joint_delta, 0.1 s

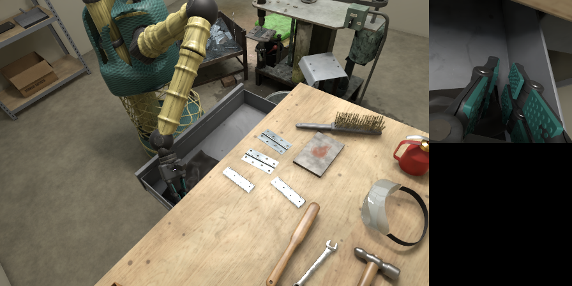R joints 130 29 -80 108 -53 39 -116, 260 -1017 800, 21 -71 -67, -87 -45 21, 16. Torso joints 408. Camera 469 -1481 1673, -7 63 -77, 99 -4 -13

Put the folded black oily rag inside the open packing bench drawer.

R517485489514485497503500
